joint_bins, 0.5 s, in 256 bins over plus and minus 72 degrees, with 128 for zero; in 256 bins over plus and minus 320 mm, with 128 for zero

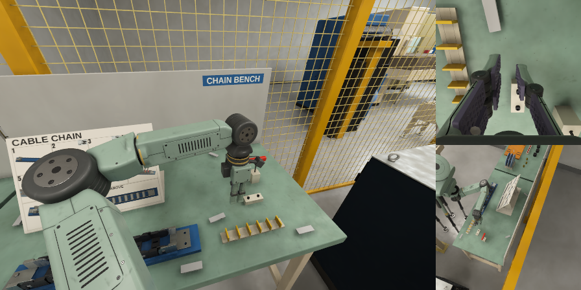R joints -31 109 77 117 67 93 7, 571 -213 75, -1 0 -100, 99 -10 -1, 19. Torso joints 610. Base. Head -20 31. Camera 241 -31 502, 80 -29 -52, -34 -94 0

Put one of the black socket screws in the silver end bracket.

144 126 138 118 134 124 125 41 128 128 128 128 128 128
